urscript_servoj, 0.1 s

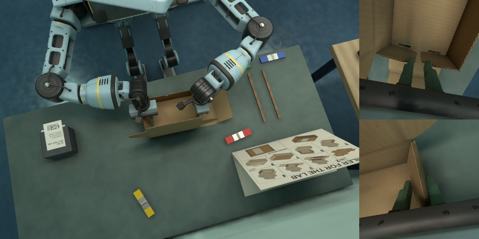R joints 116 29 -92 109 57 -85 87, 555 -96 833, 46 -3 -89, -7 -100 0, 30. L joints 123 30 -88 93 91 -92 -30, 546 130 881, 0 -2 -100, -100 6 0, 21. Torso joints 334. Base. Camera 805 -29 1986, -20 6 -98, 26 97 1
servoj([2.0332, 0.5069, -1.6056, 1.9058, 0.9910, -1.4796, 1.5114]) # right
rq_move(185) # right
servoj([2.1496, 0.5245, -1.5317, 1.6206, 1.5962, -1.6047, -0.5304]) # left
rq_move(207) # left
set_torso([0.334])
set_base([0.000, 0.000, 0.0000])

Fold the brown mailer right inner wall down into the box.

servoj([2.0321, 0.5229, -1.6084, 1.9122, 0.9898, -1.4797, 1.5010]) # right
rq_move(222) # right
servoj([2.1409, 0.5224, -1.5384, 1.6156, 1.5912, -1.5992, -0.5340]) # left
rq_move(204) # left
set_base([0.000, 0.000, -0.0003])
